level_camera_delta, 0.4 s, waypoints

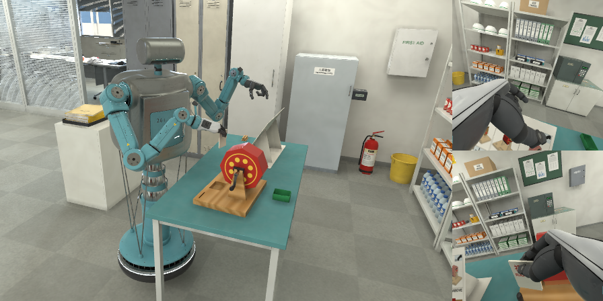R 6 481 1430, 52 57 63, 78 -3 -62, 0, tips 15 37 124, 21 51 126, 4 52 125. L 208 374 1778, 16 62 -77, -98 0 -20, 47, tips 15 -4 125, 15 -89 125, 7 -44 75. Base. Camera 756, 2 37 93, 100 -4 0

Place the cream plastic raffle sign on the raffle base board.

R500500501500500500500t502513496i499492497m500496498 L500500501500500500499t500500500m500500500 B534418415
